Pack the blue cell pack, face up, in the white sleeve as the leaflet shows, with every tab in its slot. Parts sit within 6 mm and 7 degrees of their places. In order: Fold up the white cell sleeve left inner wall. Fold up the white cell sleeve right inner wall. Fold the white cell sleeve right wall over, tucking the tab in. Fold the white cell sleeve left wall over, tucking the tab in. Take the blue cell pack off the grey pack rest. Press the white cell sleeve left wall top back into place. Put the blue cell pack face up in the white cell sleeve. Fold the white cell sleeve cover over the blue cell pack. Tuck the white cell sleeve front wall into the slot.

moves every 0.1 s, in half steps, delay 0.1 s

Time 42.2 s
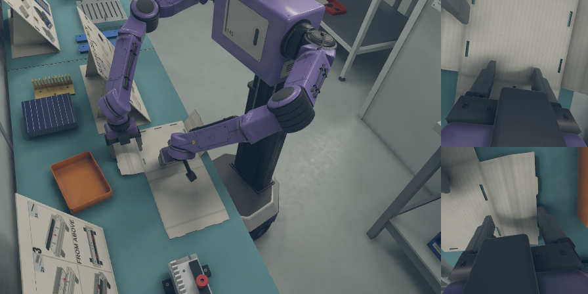C549 R441737447505600502408506461080e451652523 L478738443479586546592501540066e553638405

hold
R504496499
hold
R504496499
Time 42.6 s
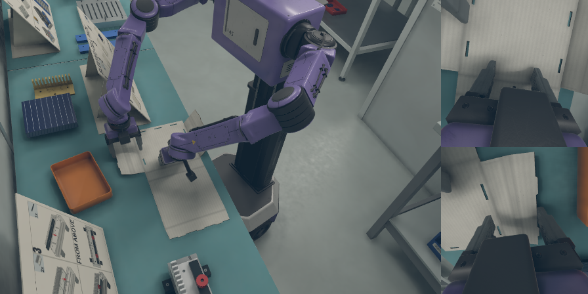C549 R442737447505600502408506461080e451651523 L478738443479586546592501540066e553638405

hold
R504496501
hold
R500496500
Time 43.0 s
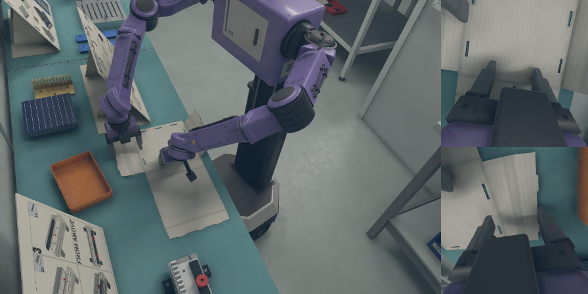C549 R442736447506600502408506460079e450651523 L478738443479586546592501540066e553638405

R502498498
R504498499 L500516500
R506498501
R506498501
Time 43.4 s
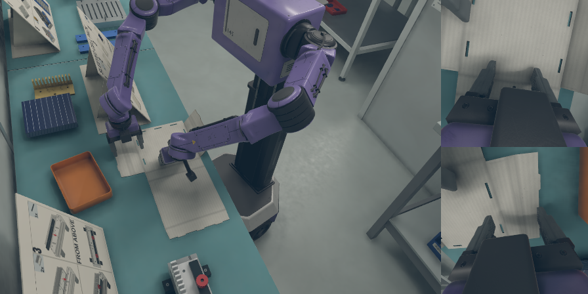C549 R443735448506600502408507461079e450650523 L478738443479586546592501540066e553638405

R504498501
R504498501
R504498503
R506500503
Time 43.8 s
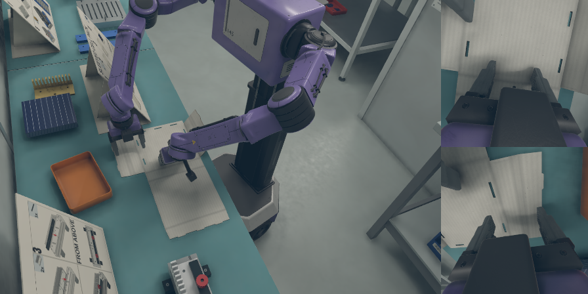C549 R444735448506600502408507461079e449649524 L478738443479586546592501540066e553638405

R504500501
R504502501
R504502501
hold
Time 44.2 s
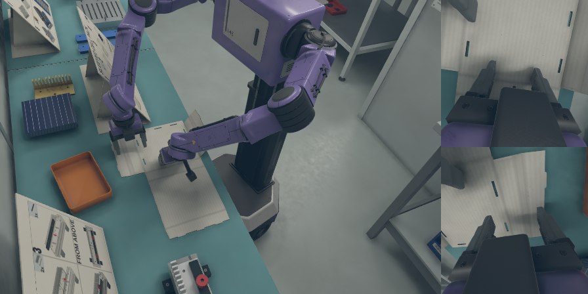C549 R446734449506600502408507461079e449648525 L478738443479586546592501540066e553638405

hold
hold
R492504497
R487506494
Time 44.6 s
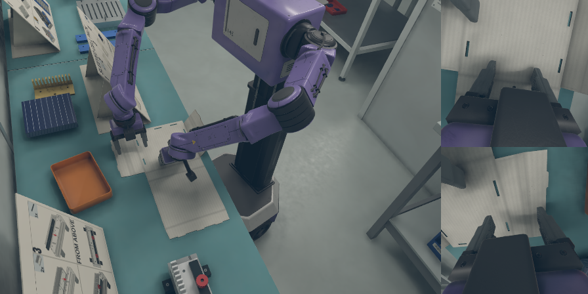C549 R446734449506600502408507461079e448648525 L478738443479586546592501540066e553638405

R481510491
R479514490
R477518490
R479520490
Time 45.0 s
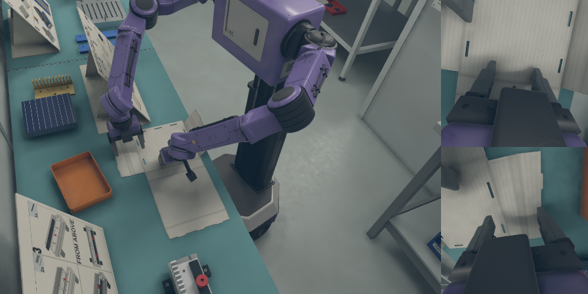C549 R443736448506600503408507461079e450650523 L478738443479586546592501540066e553638405

R483522493
R485522493
R489520494
R493518495
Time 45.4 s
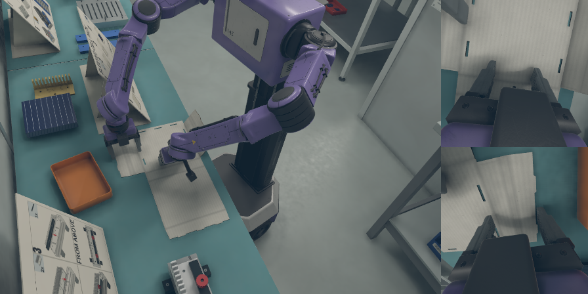C549 R440739447506600503408507461079e453653521 L478738443479586546592501540066e553638405

R495514495
hold
hold
hold
